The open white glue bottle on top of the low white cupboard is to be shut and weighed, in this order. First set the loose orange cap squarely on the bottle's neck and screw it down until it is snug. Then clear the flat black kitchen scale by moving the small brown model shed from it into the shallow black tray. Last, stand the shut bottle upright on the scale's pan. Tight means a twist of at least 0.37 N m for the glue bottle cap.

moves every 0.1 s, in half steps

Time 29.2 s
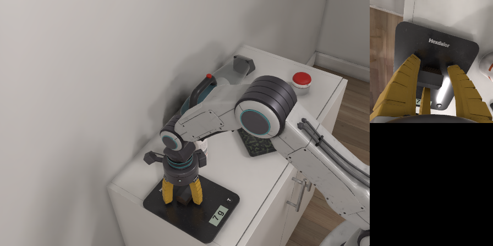C546 R489735408500600500507500600067e531630382

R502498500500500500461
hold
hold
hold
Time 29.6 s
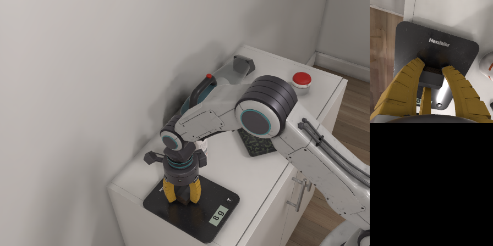C546 R489735408500600500507500600046e531630382

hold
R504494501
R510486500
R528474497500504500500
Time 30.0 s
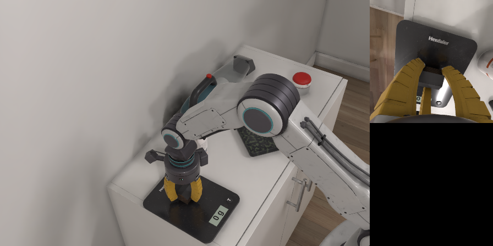C546 R490733408500600500507500600045e532629381

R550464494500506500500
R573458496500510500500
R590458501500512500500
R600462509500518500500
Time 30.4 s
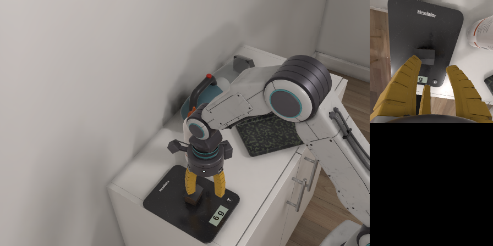C546 R507725408499600501515499599064e543618379

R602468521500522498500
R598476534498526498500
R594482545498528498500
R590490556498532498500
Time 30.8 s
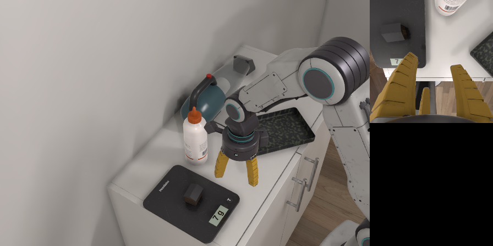C546 R528720415500600500535500594078e556610381

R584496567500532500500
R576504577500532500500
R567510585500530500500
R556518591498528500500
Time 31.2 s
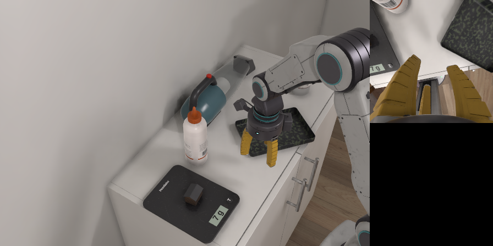C546 R543721432500600500555500583060e565612389

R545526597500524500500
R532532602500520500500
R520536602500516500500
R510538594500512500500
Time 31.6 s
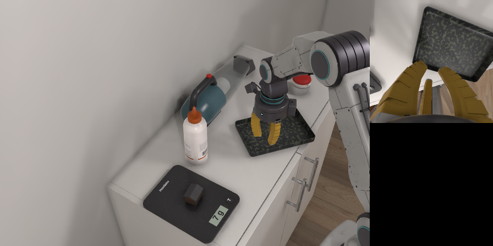C546 R550727453500600499567500575029e567622403

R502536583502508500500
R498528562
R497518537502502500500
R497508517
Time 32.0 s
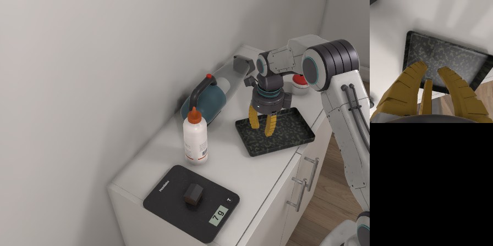C546 R550733464500600499569500573029e567633412

hold
hold
R500500500
R500500498500500500504
R498494490500498500500
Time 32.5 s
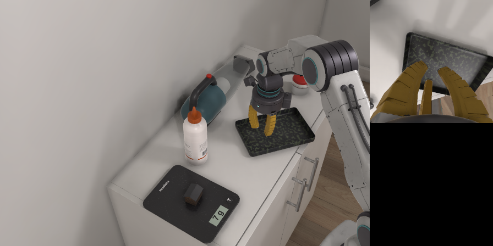C546 R549733464500600500569500573029e567634413

R496486478500496500505
R488474460500492500500
R482466440500488500511
R473460426500482500500
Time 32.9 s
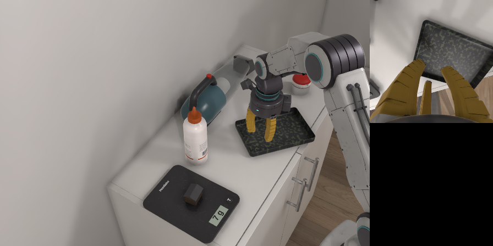C546 R547728456500600500565500576042e566626407

R466458421500478500505
R456458419500476500500
R450462420500474500505
R444466423498472498500
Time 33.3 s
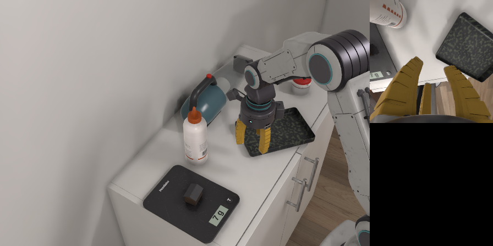C546 R537718437500600501548500588054e563615394

R439470426498470498506
R433476429500468500500
R430480432500466500505
R425486437500466500500
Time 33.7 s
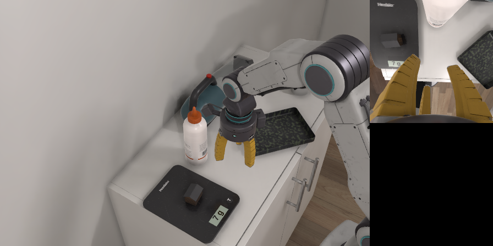C546 R524713423500600501528500596067e558611383

R420496442500466500505
R415506449500468498500
R414514455500472498500
R420522466500476500500
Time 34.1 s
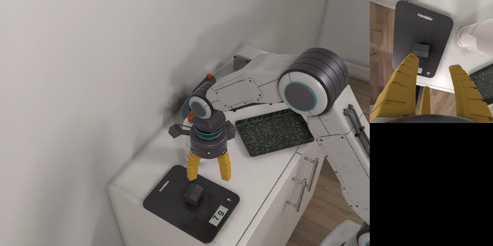C546 R506714411500600500505500600073e548614378

R432526476500482500500
R451522487500488500500
R468514494500494502504
R485508499
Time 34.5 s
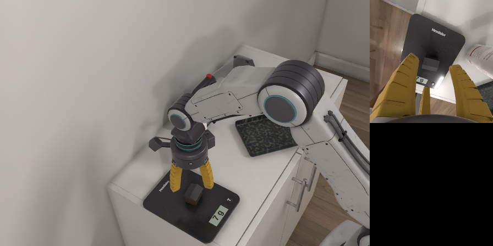C546 R494719407500600500494500600073e540619378

hold
hold
R502498500500500500504
R502498500500500500497
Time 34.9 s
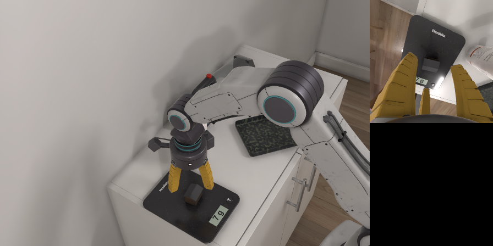C546 R494719407500600500494500600077e540619378

hold
hold
R500508502500500500506
R500516502500500500506
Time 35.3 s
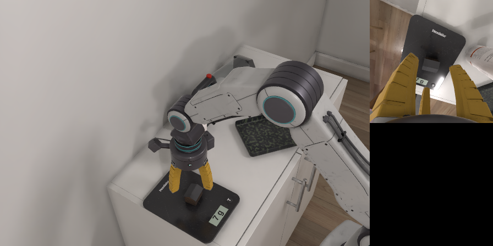C546 R494720407500600500494500600072e539620378

R500530502
R500538502
R500546502
R500548502
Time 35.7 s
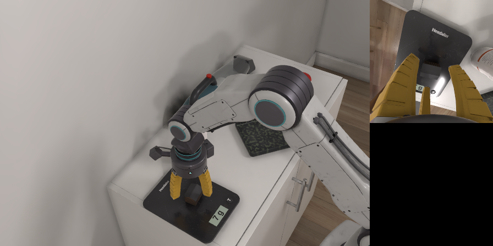C546 R494727408500600500494500600071e536623380

R500544502
R502534500500500500490
R502520500
R500510500
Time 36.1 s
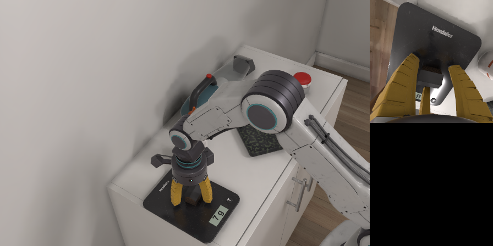C546 R494735408500600500494500600071e534627382

hold
hold
R502500502500500500462
hold
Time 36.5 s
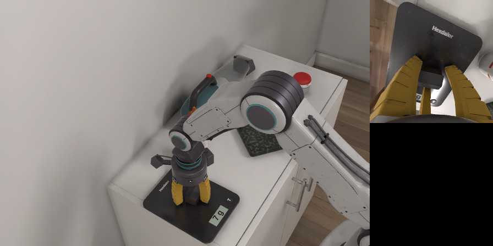C546 R494735408500600500494500600055e533628382

hold
hold
hold
R500492500
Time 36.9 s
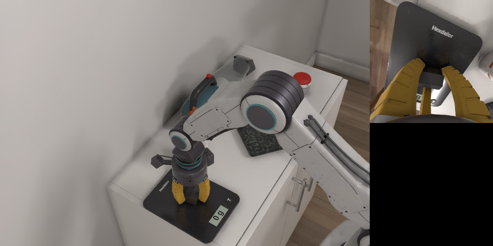C546 R494735408500600500494500600045e533628382

R500482500
R500468502
R500462502
R502466502
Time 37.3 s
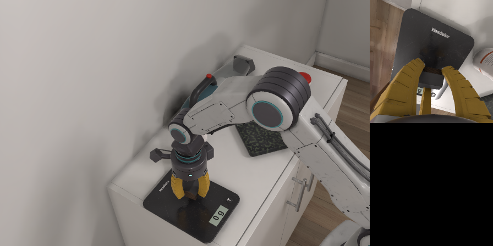C546 R494729408500600500494500600045e536625381

R502478500
R500488500
hold
hold
hold
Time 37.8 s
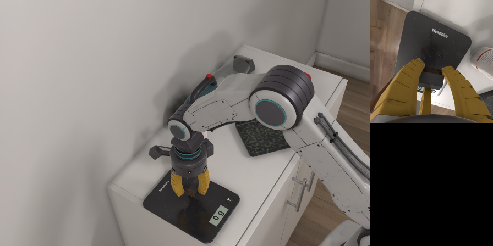C546 R494727408500600500494500600045e537623380

R515500505
R532498508500498500500
R554494518
R575490528500496500500
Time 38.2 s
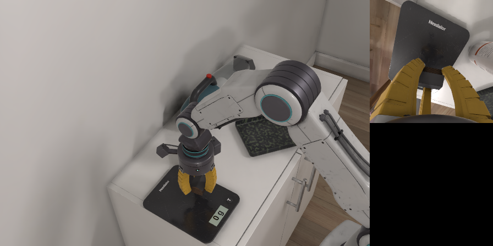C546 R500726409500600500493500600045e540621381

R589490540500498500500
R593492549
R589494558500502500500
R586496565
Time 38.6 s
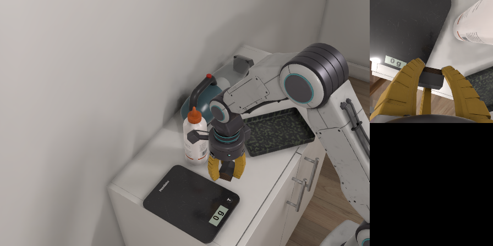C546 R519724420500600500493500600045e551616386

R581500572500504498500
R576502579
R569506582
R565510585500500500500
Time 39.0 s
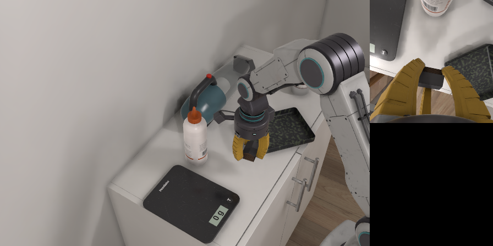C546 R536725436500600500495500600045e560618395

R556516591500498500500
R548522593
R537526589
R527528578
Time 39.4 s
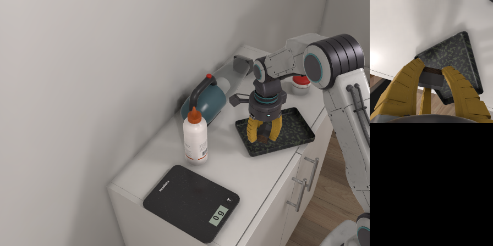C546 R547729456500600499494501600045e565627407

R517522558
R509516535
R501508516
hold
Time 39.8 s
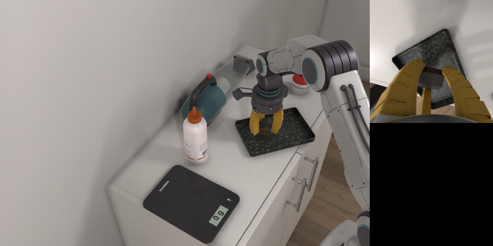C546 R549733465500600499494501600045e567634413

hold
R500498500
R500500500
R500506500
R500516500
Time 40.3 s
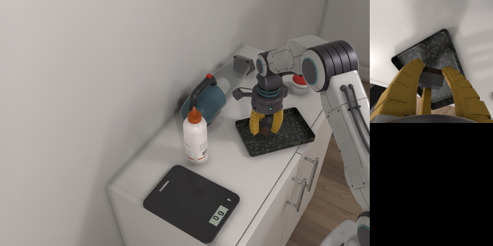C546 R549733465500600500494500600045e567634413

R500526500
R500528500
R500522498
R500514498500502500515
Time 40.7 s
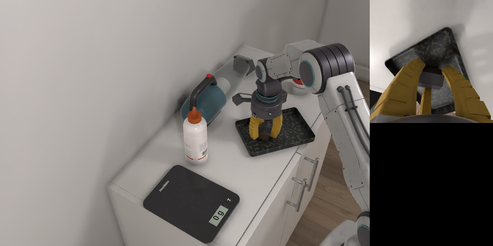C546 R549739465500600500494500600045e566637415

R500506500500502500513
hold
R500502500
hold
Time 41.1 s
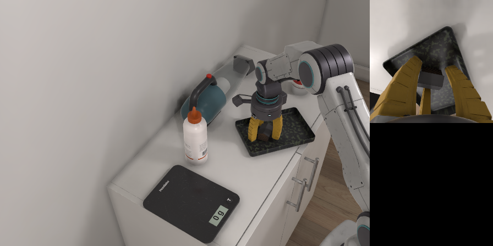C546 R549740465500600500495500600061e566638415

hold
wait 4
R498498498
hold
hold
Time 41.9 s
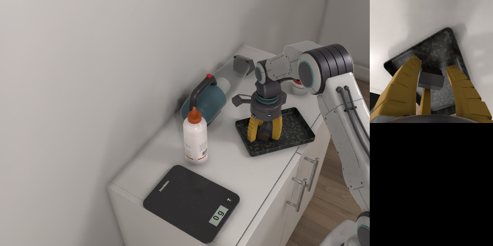C546 R549739464500600500495500600061e566638415

hold
R500492500
R500480500
R500462500
R498446498
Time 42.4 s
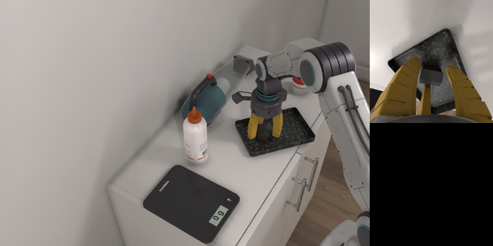C546 R549736464500600500495500600061e566635414

R487432494500498500500
R476424490500496500500
R460420485500496500500
R449420479500496500500
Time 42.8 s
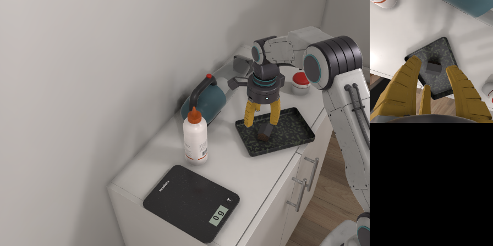C546 R544719463500600500493500600061e565628407

R441422477500494500500
R436422476500494500500
R434424474498494500500
R434426474498494500500
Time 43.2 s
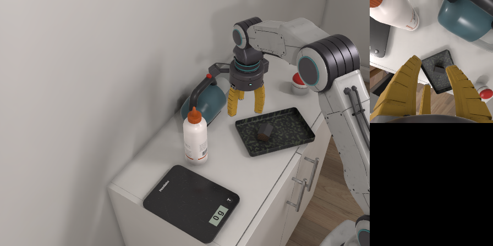C546 R530702457500600500488500599061e560623401

R430430473500492500500
R427434471500492500500
R423442470500490500500
R421454468500490500500
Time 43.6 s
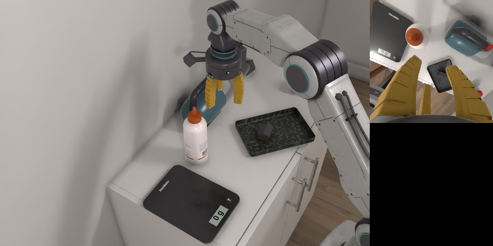C546 R515688451500600500482500598061e553623397

R423470470500490500500
R430486473500490500500
R448500482500490500500
R469506488
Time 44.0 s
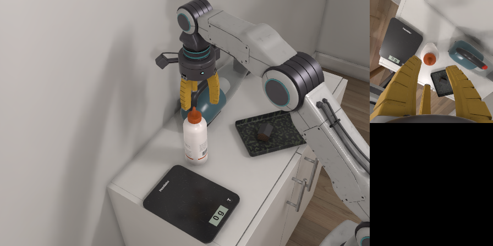C546 R500684445500600500475499597061e544629396

R487504494500498500500
hold
hold
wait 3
R502500502
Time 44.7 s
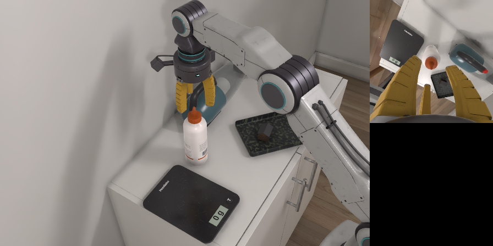C546 R498684444500600500474500597061e543630396

hold
hold
hold
R502506500500500500497
R502514500500500500494
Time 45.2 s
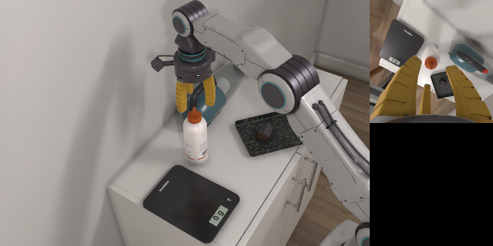C546 R498685444500600500474500597061e543630396

R500524500
R500532500500500500493
R500540500
R500542500
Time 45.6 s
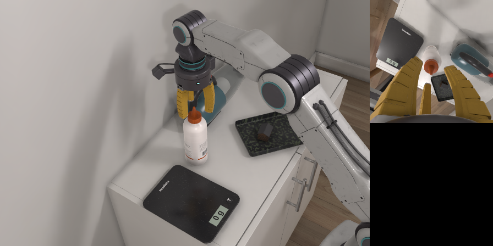C546 R498692444500600500474500597055e543630395

R500538500
R500528500500500500460
R502518500500500500460
R502510500500500500460
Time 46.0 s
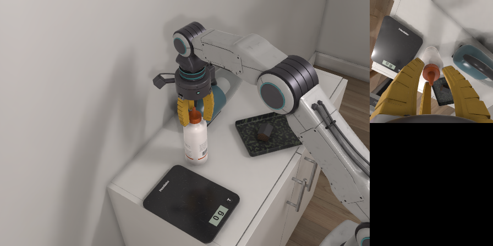C546 R498698444500600500474500597044e543630396

R500502502500500500460
R500500502500500500463
hold
hold
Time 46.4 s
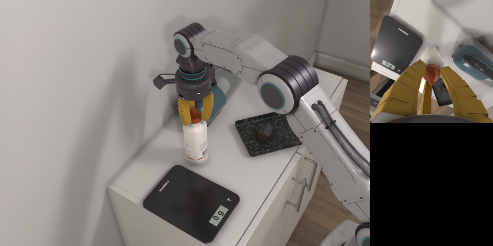C546 R498698444500600500474500597035e543630396

hold
hold
hold
R500500500
R500496500
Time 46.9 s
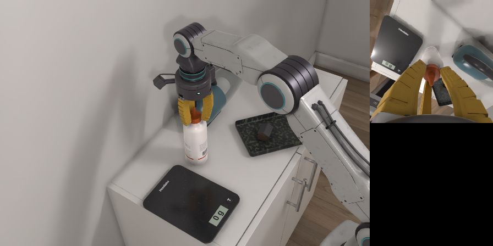C546 R498698444500600500474500597035e543630396

R501488496
R500476490
R496464480500498500500
R494458471
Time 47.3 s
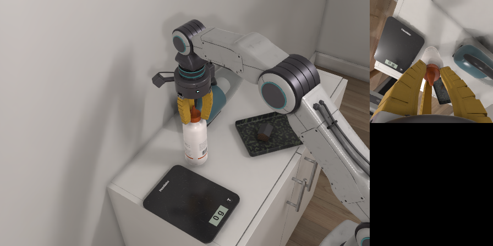C546 R497695442500600500473500596034e543628394

R492456459500498500500
R492460449500496500500
R490468439500494500500
R488478435500494500500
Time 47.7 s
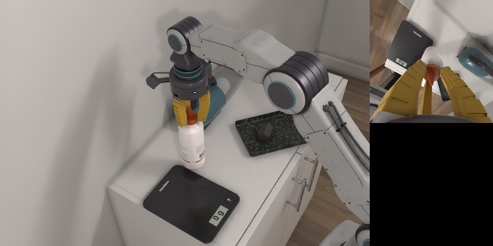C546 R495687432500600500471500596034e544621387

R487490431500494500500
R487500431500494500500
R489508433500492500500
R488512439500492500500
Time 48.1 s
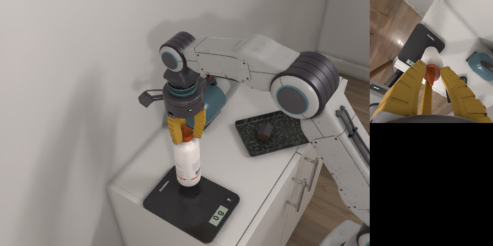C546 R492687417500600500466500594034e545615378

R491512451500492500500
R492508461500494500500
R497506474500496500500
R499502484500496500500
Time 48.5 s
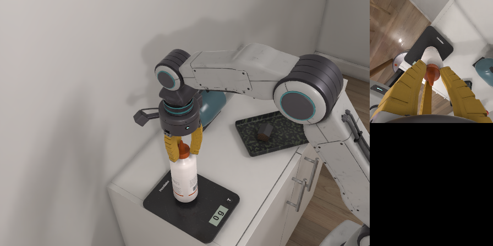C546 R490690408500600500462500592034e545613373

R501500494
R502498498
hold
hold
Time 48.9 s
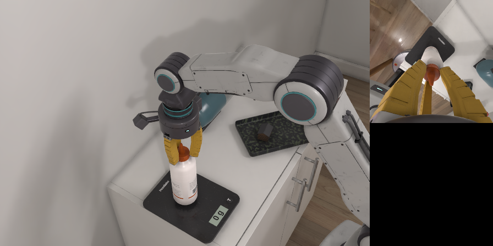C546 R490691407500600500461500592034e545613373

R502500502
R502506502
R502510502
R500512502
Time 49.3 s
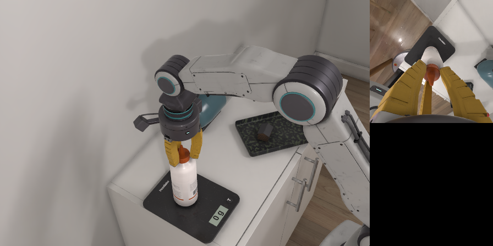C546 R490692407500600500461500592034e545613373

R500510502
R502508500500500500522
hold
hold
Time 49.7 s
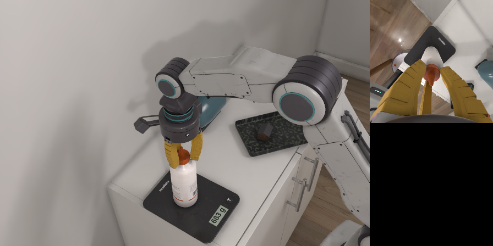C546 R490694407500600500461500592038e544614373

hold
hold
hold
hold
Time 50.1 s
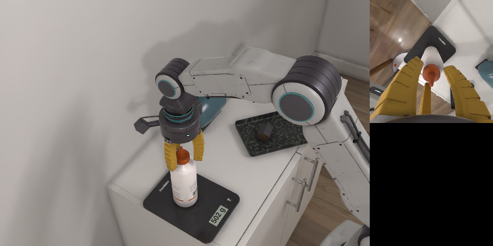C546 R490694407500600500461500592053e544614373

hold
R500492502
R500482502500500500510
R502464502
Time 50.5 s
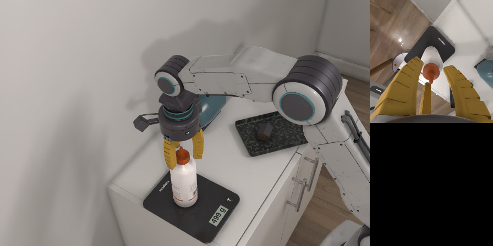C546 R490692407500600500461500592053e545613373

R506452499500500500521
R517446491
R531448482500500500527
R550452472
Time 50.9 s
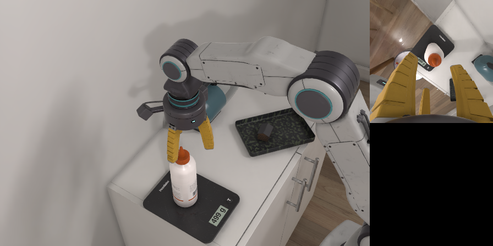C546 R495680404499600501461499592081e550609370

R564460463500500498521
R566468461
R560474464500500500508
R546480475
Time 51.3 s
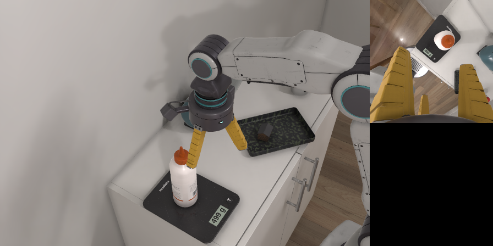C546 R508674396499600501461499592101e563601362

R530488484
R513496495
hold
R500500502
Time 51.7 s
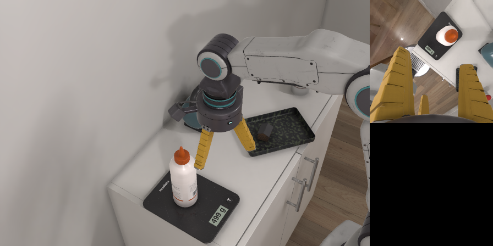C546 R511673394499600501461499592101e567600360

hold
hold
hold
hold
